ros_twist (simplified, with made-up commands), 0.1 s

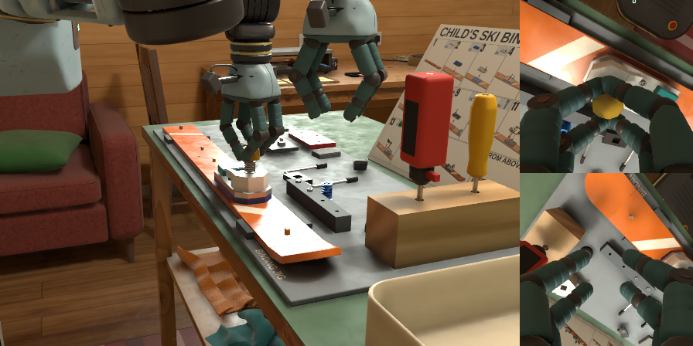R 414 -337 1009, 0 0 -100, -71 70 0, 29, tips 18 -22 131, 19 22 131, -19 22 131, -19 -22 131. L 356 -178 915, 0 0 -100, -45 89 0, 0, tips 21 2 127, 19 -6 129, -19 -1 128, -19 5 131. Base. Camera 89 -955 1140, 32 90 -30, 94 -34 0

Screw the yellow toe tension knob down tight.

right_twist: {linear: {x: 0.000, y: 0.000, z: 0.000}, angular: {x: 0.00, y: 0.00, z: 0.00}}
right_gripper: {position: 0.029}
right_thumb: {thumb_x: 0.000, thumb_y: 0.000, thumb_z: 0.000}
right_index: {index_x: 0.000, index_y: 0.000, index_z: 0.000}
right_middle: {middle_x: 0.000, middle_y: 0.000, middle_z: 0.000}
right_ring: {ring_x: 0.000, ring_y: 0.000, ring_z: 0.000}
left_twist: {linear: {x: 0.000, y: 0.000, z: 0.000}, angular: {x: 0.01, y: 0.02, z: -0.02}}
left_gripper: {position: 0.020}
left_thumb: {thumb_x: 0.002, thumb_y: 0.022, thumb_z: 0.002}
left_index: {index_x: 0.000, index_y: -0.019, index_z: 0.005}
left_middle: {middle_x: 0.000, middle_y: -0.023, middle_z: 0.002}
left_ring: {ring_x: 0.000, ring_y: 0.020, ring_z: 0.003}
cmd_vel: {linear: {x: 0.000, y: 0.000}, angular: {z: 0.00}}
